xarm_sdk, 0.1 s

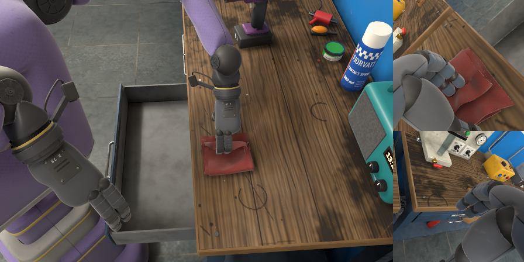R 406 80 1109, 0 0 -100, 100 0 0, 83, tips 17 -11 104, 26 92 107, 7 92 107. L 390 420 884, -1 3 -100, -73 68 3, 52, tips 17 -6 106, 26 -74 107, 7 -74 107. Camera 667 19 1585, -39 44 -81, 75 66 -1
right.set_servo_cartesian([405.8, 80.0, 1108.9, -179.9, 0.1, 90.0])
right.set_gripper_position(850)
right.move_thumb(16.7, -10.8, 104.2)
right.move_index(26.3, 91.7, 106.6)
right.move_middle(7.2, 91.7, 106.6)
left.set_servo_cartesian([389.8, 420.0, 883.5, 178.4, 0.6, -133.0])
left.set_gripper_position(535)
left.move_thumb(16.7, -6.4, 105.6)
left.move_index(26.3, -73.9, 106.7)
left.move_middle(7.2, -73.9, 106.7)

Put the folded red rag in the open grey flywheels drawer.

left.set_servo_cartesian([378.1, 430.8, 882.8, 178.4, 0.5, -133.0])
left.set_gripper_position(539)
left.move_thumb(16.8, -6.1, 105.6)
left.move_index(26.3, -74.2, 106.7)
left.move_middle(7.2, -74.2, 106.7)
